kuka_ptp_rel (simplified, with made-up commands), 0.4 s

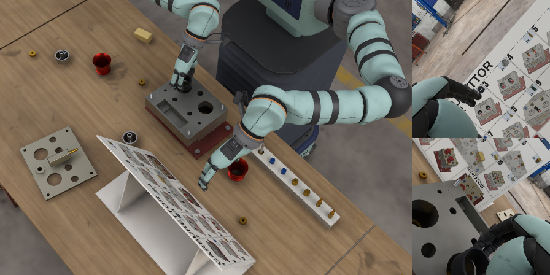R joints 79 38 -68 125 81 -115 124, 431 -9 930, 0 0 -100, 98 20 0, 34, tips 13 14 104, 18 60 105, 4 62 105. L joints 96 76 -70 88 105 -79 57, 616 306 1091, 0 -1 -100, -100 4 0, 81, tips 13 10 103, 18 -89 104, 3 -90 105. Torso joints 221. Base. Camera 1048 630 2143, -38 -33 -86, -73 68 6

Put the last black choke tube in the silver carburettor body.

R: PTP_REL {A1 -1.79, A2 0.16, A3 0.21, A4 -0.10, A5 -2.72, A6 1.96, A7 -1.21}
R: GRIP(19.4)
R: SET_thumb({thumb_x -1.0, thumb_y -0.1, thumb_z 0.2})
